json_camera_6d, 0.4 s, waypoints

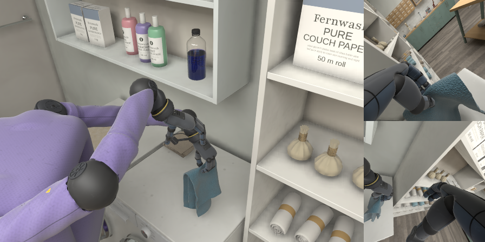R 9 54 891, 5 82 57, 100 -7 1, 83, tips 17 -11 104, 26 92 107, 7 92 107. L 88 180 1137, 6 83 55, -71 -35 61, 6, tips 16 -16 105, 26 -37 105, 7 -37 105. Camera 1062, -5 -82 -57
{"right": {"position": [0.009, 0.054, 0.891], "rotation": [-0.044, -0.565, 0.824, 0.998, -0.067, 0.007], "gripper": 0.083, "thumb": [0.017, -0.011, 0.104], "index": [0.026, 0.092, 0.107], "middle": [0.007, 0.092, 0.107]}, "left": {"position": [0.088, 0.180, 1.137], "rotation": [-0.699, 0.428, -0.574, -0.713, -0.353, 0.606], "gripper": 0.006, "thumb": [0.016, -0.016, 0.105], "index": [0.026, -0.037, 0.105], "middle": [0.007, -0.037, 0.105]}}

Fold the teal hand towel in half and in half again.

{"right": {"position": [0.009, 0.054, 0.891], "rotation": [-0.044, -0.565, 0.824, 0.998, -0.067, 0.008], "gripper": 0.083, "thumb": [0.017, -0.011, 0.104], "index": [0.026, 0.092, 0.107], "middle": [0.007, 0.092, 0.107]}, "left": {"position": [0.088, 0.180, 1.137], "rotation": [-0.698, 0.428, -0.574, -0.713, -0.354, 0.605], "gripper": 0.000, "thumb": [0.020, -0.052, 0.092], "index": [0.026, -0.020, 0.092], "middle": [0.007, -0.028, 0.100]}}
